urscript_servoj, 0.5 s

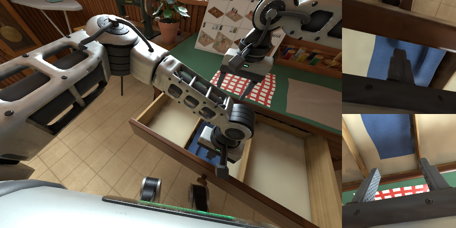R joints 99 39 -90 103 -82 94 -92, 435 -146 844, 0 0 -100, 40 91 0, 70. L joints 94 -10 -110 100 91 -69 86, 267 -108 693, 0 1 -100, 40 91 0, 0. Torso joints 235. Base. Head 8 52. Camera 114 10 1101, 61 9 -79, 14 -99 0
servoj([1.7355, 0.6847, -1.5734, 1.7906, -1.4241, 1.6400, -1.6140]) # right
rq_move(92) # right
servoj([1.6487, -0.1778, -1.9177, 1.7520, 1.5904, -1.2056, 1.4946]) # left
rq_move(255) # left
set_torso([0.235])
set_base([0.000, 0.000, 0.0000])
set_head([0.1388, 0.9059])

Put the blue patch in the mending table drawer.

servoj([1.7355, 0.6847, -1.5730, 1.7893, -1.4233, 1.6406, -1.6150]) # right
servoj([1.6259, -0.1870, -1.9457, 1.7360, 1.5658, -1.1854, 1.4971]) # left
rq_move(254) # left
set_head([0.1369, 0.9059])
